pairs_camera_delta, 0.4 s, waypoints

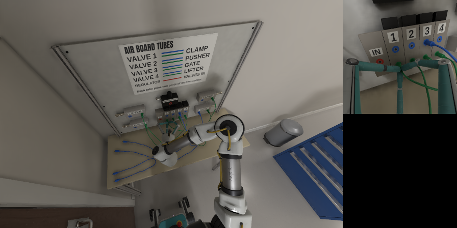R -27 44 891, -4 -67 74, 79 43 43, 5, tips 0 -5 165, 9 5 166, -9 6 167. Base. Head -16 53. Camera 863, 0 -60 -80

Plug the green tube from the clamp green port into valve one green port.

position x=+9 y=+18 z=-15 rotation rx=-1.1 ry=-0.5 rz=+1.0 grip=+4 thumb thumb_x=+0 thumb_y=-6 thumb_z=+1 index index_x=+1 index_y=+1 index_z=+0 middle middle_x=-1 middle_y=+0 middle_z=+0 | base forward=+0 left=+0 turn_left=+0.0 | head pan=+0.0 tilt=+0.1
